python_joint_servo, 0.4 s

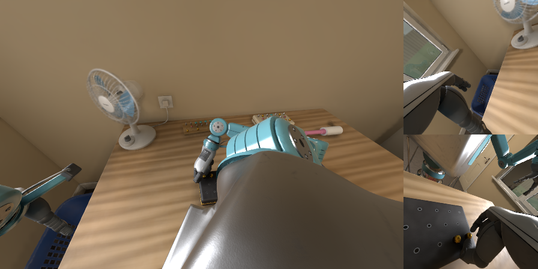R joints -40 42 40 126 94 -80 -74, 233 -361 50, 1 6 -100, 31 95 6, 11, tips 17 29 107, 17 65 108, 6 44 71. L joints 79 2 -66 107 34 -115 78, 471 -43 225, 0 0 -100, -100 0 0, 96, tips 15 12 123, 21 -106 124, 4 -106 125. Torso joints 250. Base. Head -68 42. Camera 123 -78 562, 28 -69 -67, -93 -38 0
right.servo_j([-0.697, 0.728, 0.700, 2.206, 1.641, -1.396, -1.298])
right.gripper.move(0.011)
right.move_thumb(0.017, 0.029, 0.107)
right.move_index(0.017, 0.065, 0.108)
right.move_middle(0.006, 0.044, 0.071)
left.servo_j([1.381, 0.037, -1.155, 1.869, 0.586, -2.013, 1.363])
left.gripper.move(0.096)
left.move_thumb(0.015, 0.012, 0.123)
left.move_index(0.021, -0.106, 0.124)
left.move_middle(0.004, -0.106, 0.125)
torso.move(0.250)
base.move(0.000, 0.000, 0.000)
head.move(-1.182, 0.730)

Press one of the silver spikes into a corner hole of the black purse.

right.servo_j([-0.711, 0.743, 0.788, 2.246, 1.695, -1.439, -1.244])
right.move_thumb(0.017, 0.029, 0.106)
right.move_middle(0.006, 0.044, 0.073)
head.move(-1.180, 0.731)
